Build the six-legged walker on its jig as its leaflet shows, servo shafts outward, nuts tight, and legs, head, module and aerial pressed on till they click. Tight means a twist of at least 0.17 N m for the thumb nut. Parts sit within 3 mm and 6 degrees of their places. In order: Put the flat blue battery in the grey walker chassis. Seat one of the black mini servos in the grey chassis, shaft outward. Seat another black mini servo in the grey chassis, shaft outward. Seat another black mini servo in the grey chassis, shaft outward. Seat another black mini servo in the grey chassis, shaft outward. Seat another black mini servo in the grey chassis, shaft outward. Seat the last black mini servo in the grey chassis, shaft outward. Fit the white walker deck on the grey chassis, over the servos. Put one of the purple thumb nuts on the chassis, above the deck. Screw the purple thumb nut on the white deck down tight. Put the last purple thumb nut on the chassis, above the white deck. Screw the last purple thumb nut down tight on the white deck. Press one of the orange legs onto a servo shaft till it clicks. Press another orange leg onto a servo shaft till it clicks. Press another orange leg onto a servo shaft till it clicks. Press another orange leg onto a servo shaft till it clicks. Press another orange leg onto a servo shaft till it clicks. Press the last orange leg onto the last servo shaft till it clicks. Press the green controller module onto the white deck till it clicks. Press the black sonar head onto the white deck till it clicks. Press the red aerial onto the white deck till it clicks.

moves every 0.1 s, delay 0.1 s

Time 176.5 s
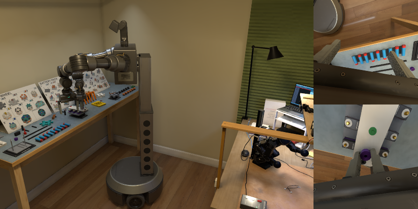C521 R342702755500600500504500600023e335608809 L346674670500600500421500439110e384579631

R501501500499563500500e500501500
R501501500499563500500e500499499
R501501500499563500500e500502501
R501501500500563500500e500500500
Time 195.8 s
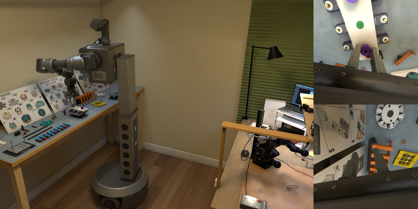C521 R323676879500600500599500483034e365581914 L319701766500600500423500437024e288603722

L501501499500524500500
L501501499500548500500
L501501499500561500500e501491507
L501501500500562500500
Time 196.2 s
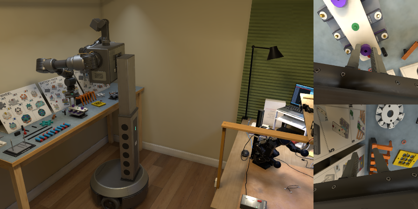C521 R323676879500600500599500483034e365581914 L319701766500600500407500464024e288602723

L501501499500563500500
L501501499500562500500
L500501499500562500500e501491506
L500501499500562500500
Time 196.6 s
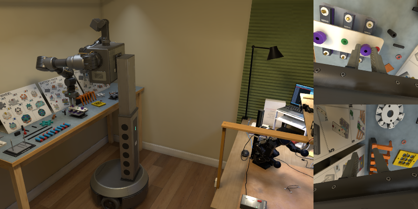C521 R323676879500600500599500483034e365581914 L320701766500600500412500548024e288599725

L500501499500563500500
L500501499500562500500e501491506
L500501499500562500500
L500501499500562500500
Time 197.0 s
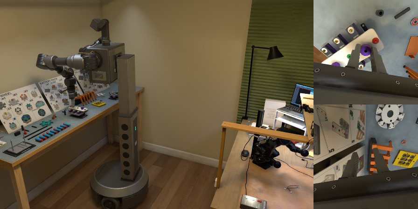C521 R323676879500600500599500483034e365581914 L320701766500600500481500598024e288595727

L500501499500563500500
Re500499500 L500501499500562500500e500502500
L500501499500562500500
L500501499500562500500
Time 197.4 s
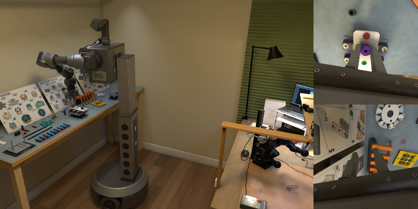C521 R323676880500600500599500483034e365581914 L320701766500600500563500577024e289593729

Re500499500 L500501499500562500500e500499502
L500501500500562500500e499504497
L500501500500562500500
L500501500500563500500
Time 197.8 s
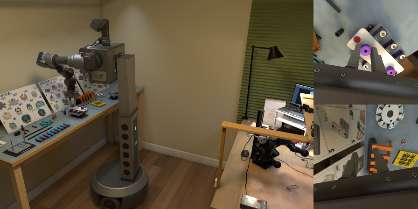C521 R323676880500600500599500483034e365581914 L320701766500600500600500502024e289593729

L500501500500562500500e499503498
L500501500500562500500
L500501500500562500500
L500501500500562500500
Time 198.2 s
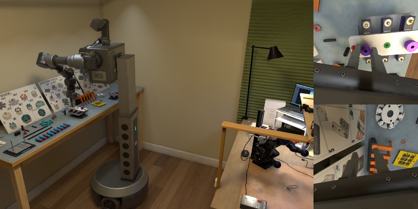C521 R323676879500600500599500483034e365581914 L320701766500600500565500424024e289593728

L500501500500562500500
L500501500500558500500
L500501500500538500500
L500501500500516500500
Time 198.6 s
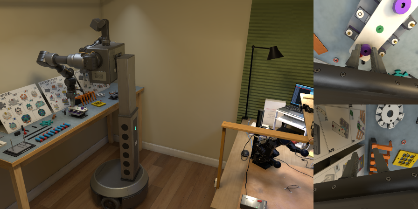C521 R323676879500600500599500483034e365581914 L320701765500600500478500403024e289590731

hold
hold
L500500500500500500500
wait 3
L500501500500494500510
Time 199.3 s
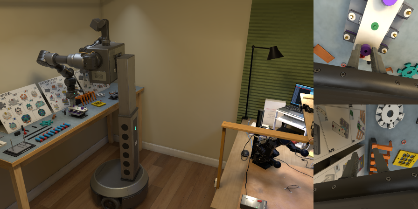C521 R323676879500600500599500483034e365581914 L320701765500600500471500404024e289590731

L500501500500485500508
L500501500500466500500
L500501500500450500500
L500500500500441500500
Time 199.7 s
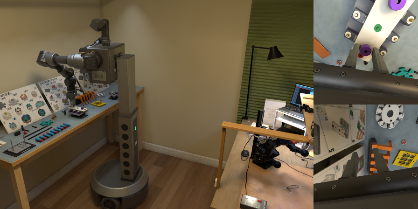C521 R323676879500600500599500483034e365581914 L320701766500600500494500400032e289592730

L500500500500438500500e498507494
L500500500500439500500
L500500500500439500500
L500500500500438500500
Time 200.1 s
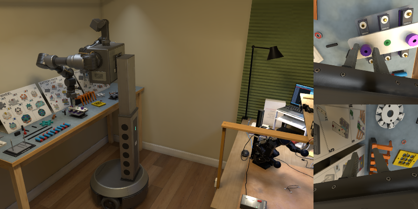C521 R323676879500600500599500483034e365581914 L320701766500600500570500429032e288595728

L500500499500439500500
L500500500500439501500e500506498
L500500500500439501500
L500500500500439500500
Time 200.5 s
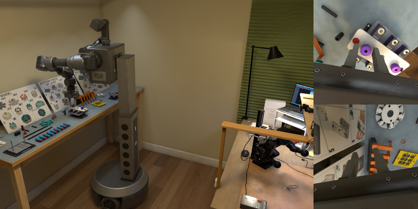C521 R323676879500600500599500483034e365580914 L320701766500600500598500517032e288599725

L500500500500438500500
L500500499500439500500e500506497
L500500500500439500500
L500499500500439500500
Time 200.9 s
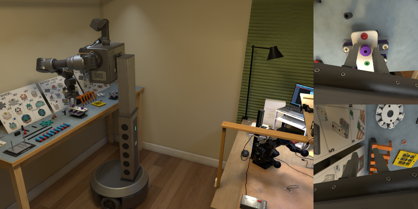C521 R323676879500600500599500483034e365581914 L319701766500600500559500581032e288602723

L501499500500438500500
L501500500500438500500
L500500500500439500500e501507498
L500500500500439500500
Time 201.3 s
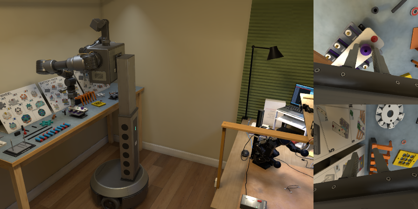C521 R323676879500600500599500483034e365581914 L320701766500600500467500594032e288606721

L500500500500439500500e500495503
L500500500500439500500
L500499500500440500500e500498501
L501500499500438500500
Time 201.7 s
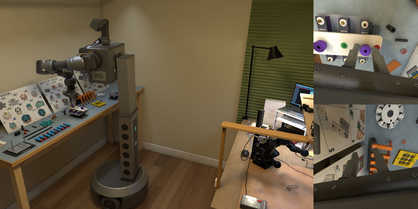C521 R323676879500600500599500483034e365581914 L319701766500600500411500546032e288605721

L500500500500439500500e500498502
L500500500500439500500e500495504
L500500500500443500500
L500500499500463500500
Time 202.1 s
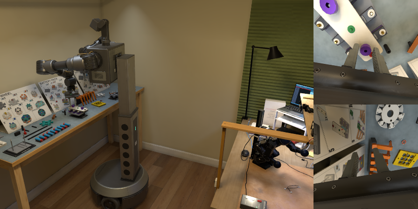C521 R323676879500600500599500483034e365581914 L319701766500600500407500462032e288605722

hold
L500500500
L501500500500500499500
hold
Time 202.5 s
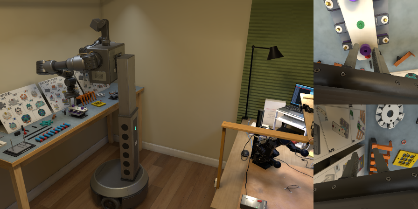C521 R323676879500600500599500483034e365581914 L319701765500600500425500434032e288606721

L500500500500500500500
L500500500500500500468
hold
hold
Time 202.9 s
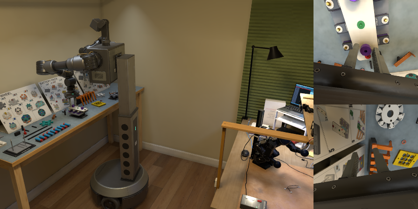C521 R323676879500600500599500483034e365581914 L320701766500600500425500434024e288606721

hold
L500500500500504500500
L500500500500525500500e500495503
L500500500500547500500
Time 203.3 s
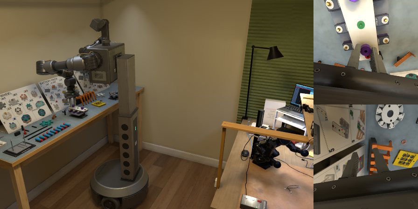C521 R323676879500600500599500483034e365581914 L320701765500600500421500438024e288606721

L500500500500559500500
L500500500500562500500e500492505
L500500500500562500500
L500500500500562500500e500490506
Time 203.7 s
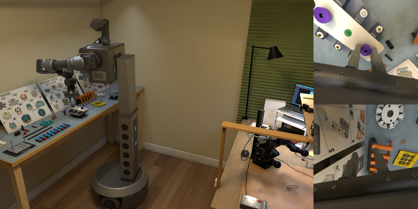C521 R323676879500600500599500483034e365581914 L320701766500600500401500515024e288602723

L500500500500562500500
L500500500500563500500
L500500500500562500500e500490505
L500500500500563500500
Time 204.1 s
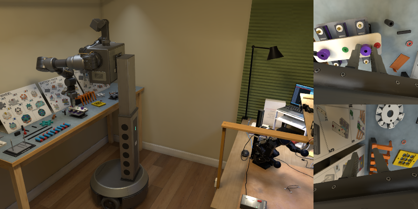C521 R323676879500600500599500483034e365581914 L320701766500600500448500585024e288599725

L500500500500563500500
L501500500500562500500
L500500500500562500500e501489507
L500500499500562500500
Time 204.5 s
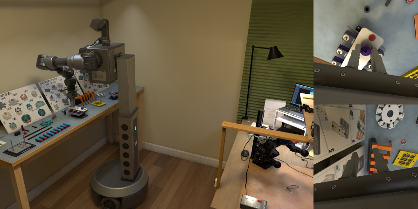C521 R323676879500600500599500483034e365581914 L320701766500600500523500597024e288597727

L500500499500562500500
L500500499499563500500
Re499500500 L500500500500563500500e500501500
L500500500500562500500
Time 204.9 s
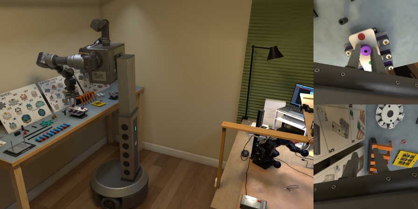C521 R323676879500600500599500483034e365581914 L320701766500600500594500535024e289593729

L500500499500563500500
Re500502500 L500500499500563500500e500500501
Re500502500 L500500500500563500500e499504498
L500500500500562500500
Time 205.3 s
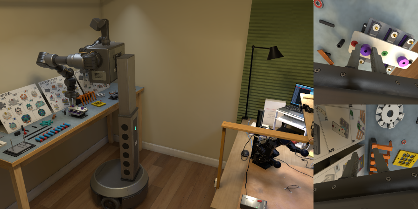C521 R323676879500600500599500483034e365581914 L320701765500600500591500459024e289593729

L500500500500562500500
L500500500500562500500
L500500500500562500500
L500500500500558500500
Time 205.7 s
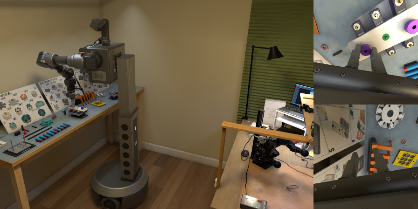C521 R323676879500600500599500483034e365581914 L320701766500600500517500402024e289591730

L500500500500539500500
hold
hold
hold
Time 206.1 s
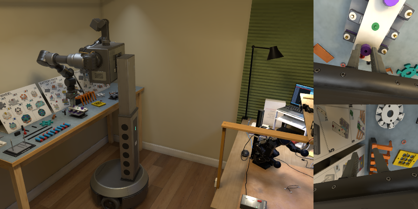C521 R323676879500600500599500483034e365581914 L320701766500600500473500404024e289590731

L500500500500494500510
L500500500500486500508e500500501
L500500500500467500500
L500500500500450500500
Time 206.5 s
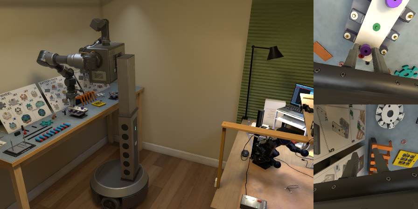C521 R323676879500600500599500483034e365581914 L320701766500600500481500402034e289590731

L500500499500441500500
L500500499500439501500e498507495
L500500499500439500500
L500500500500439500500
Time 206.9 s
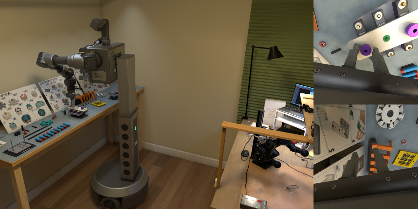C521 R323676879500600500599500483034e365581914 L319701765500600500554500416032e289593729

L500500500500438500500
L500500500500439500500e499507495
L500500500500439500500
L500500500500439500500
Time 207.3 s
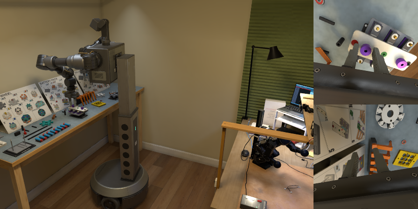C521 R323676879500600500599500483034e365581914 L319701765500600500599500486032e288597726

L501500500500438500500
L500500500500438500500e500506497
L500500500500438500500
L500500500499439500500
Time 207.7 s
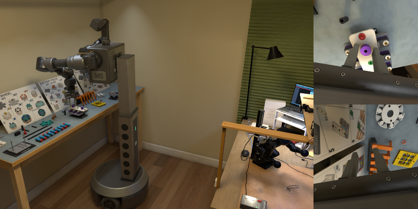C521 R323676879500600500599500483034e365581914 L320701766500600500575499567032e288600724

L501500500499439500500
L500500500500439500500
L500500499500439501500e500507496
L500500499500439500500
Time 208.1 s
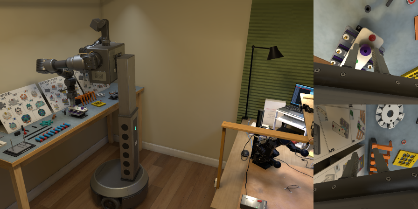C521 R323676879500600500599500483034e365581914 L320701766500600500498500600032e288604722

L500500500500439500500
L500500500500439500500e500507496
L501500500500439500500e500497503
L500500500500439500500e500493505
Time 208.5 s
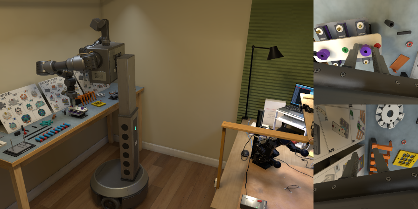C521 R323676879500600500599500483034e365581914 L320701765500600500423500564032e288607720

L500500500500439500500
L500500500500439500500
L500500499500439500500
L500500500500443500500e500505497
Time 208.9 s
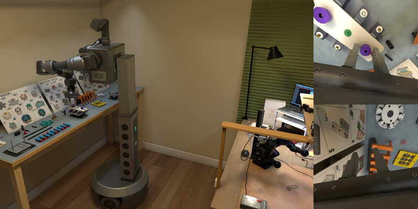C521 R323676879500600500599500483034e365581914 L320701766500600500404500473032e288608720

L500500500500462500500
hold
L501500500
hold
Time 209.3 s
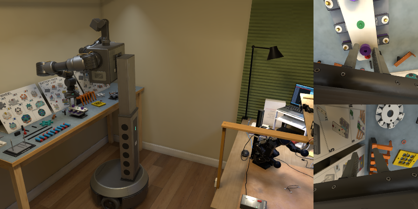C521 R323676879500600500599500483034e365581914 L319701766500600500425500434032e288608720

L500500499500500500468
hold
hold
hold
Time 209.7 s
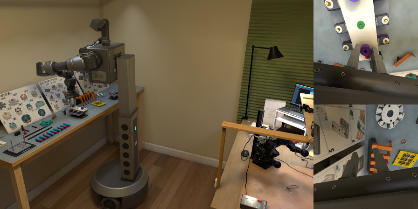C521 R323676879500600500599500483034e365581914 L319701765500600500425500434023e288608720

L500500500500504500500
L500500500500525500500
L501500500500547500500
L501500500500560500500e499491504
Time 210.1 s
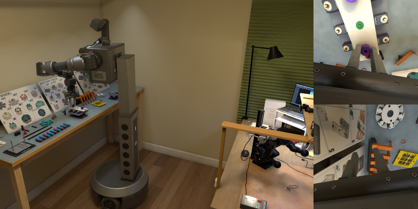C521 R323676879500600500599500483034e365581914 L319701765500600500417500444022e288608720

L501500500500561500500
L500500500500562500500
L500500500500563500500
L500500500500562500500e500490506
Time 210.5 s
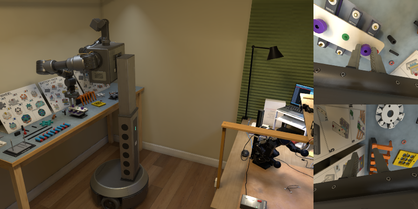C521 R323676879500600500599500483034e365581914 L320701766500600500407500537022e288605721

L501500500500562500500
L501500499500562500500
L501500499500562500500
L501500499500562500500e501491507
